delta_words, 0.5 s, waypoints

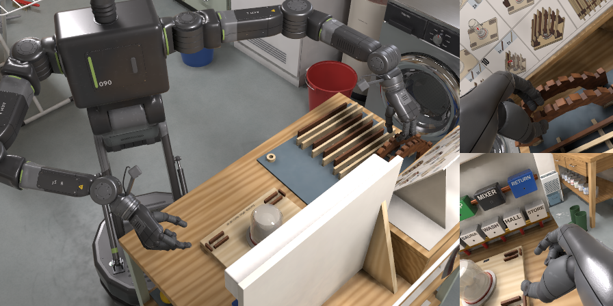R -140 1098 766, 80 57 18, 22 0 -98, 30, tips 15 16 124, 15 78 126, 7 44 74, -10 40 66, -21 39 60. L 455 1085 1102, 0 100 1, -61 -1 79, 23, tips 15 -28 125, 23 -66 125, 6 -65 126, -10 -40 66, -21 -39 59. Base. Camera 2107, -2 72 69, 100 2 0

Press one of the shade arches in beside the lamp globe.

R right 0 open 1t500500500i500501500m500500499r500500500l500500500 L down 22 near 1 tipaway 0 close 1t500500500i500500500m500500500r500500500l500500500 B500500500
